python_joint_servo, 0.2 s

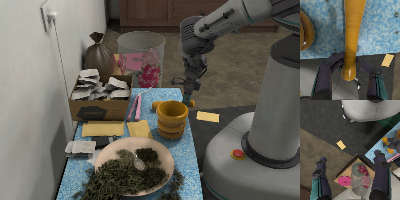R joints 136 13 11 129 -64 -19 -28, 260 -171 283, 0 0 -100, 0 100 0, 83, tips 0 -50 96, 8 49 97, -8 49 97. L joints 55 5 63 55 62 51 21, 317 62 39, 11 9 -99, 61 -79 0, 16, tips 0 14 95, 8 -13 96, -8 -13 97. Torso joints 5. Camera -193 777 643, 57 -60 -56, -72 -69 0
right.servo_j([2.373, 0.224, 0.191, 2.247, -1.125, -0.326, -0.483])
right.gripper.move(0.083)
right.move_thumb(0.000, -0.050, 0.096)
right.move_index(0.008, 0.049, 0.097)
right.move_middle(-0.008, 0.049, 0.097)
left.servo_j([0.961, 0.086, 1.097, 0.965, 1.074, 0.884, 0.358])
left.gripper.move(0.016)
left.move_thumb(0.000, 0.014, 0.095)
left.move_index(0.008, -0.013, 0.096)
left.move_middle(-0.008, -0.013, 0.097)
torso.move(0.005)

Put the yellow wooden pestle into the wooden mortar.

left.servo_j([0.998, 0.160, 1.186, 0.990, 1.290, 0.897, 0.125])
left.gripper.move(0.001)
left.move_thumb(0.000, -0.011, 0.081)
left.move_index(0.008, 0.007, 0.087)
left.move_middle(-0.008, 0.007, 0.087)
